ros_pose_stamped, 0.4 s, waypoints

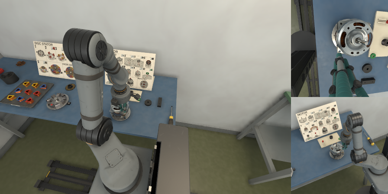R 177 -352 140, 7 -8 -99, 70 -71 10, 11. Base. Camera -44 94 816, 12 -64 -76, -98 -18 0
pose: {position: {x: 0.1766, y: -0.3516, z: 0.1400}, orientation: {x: 0.924, y: 0.380, z: 0.016, w: 0.049}}
gripper: {position: 0.0114}
base: {forward: 0.0000, left: 0.0000, turn_left: 0.000}

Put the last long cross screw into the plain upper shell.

pose: {position: {x: 0.1758, y: -0.3522, z: 0.1357}, orientation: {x: 0.923, y: 0.381, z: 0.017, w: 0.049}}
gripper: {position: 0.0082}
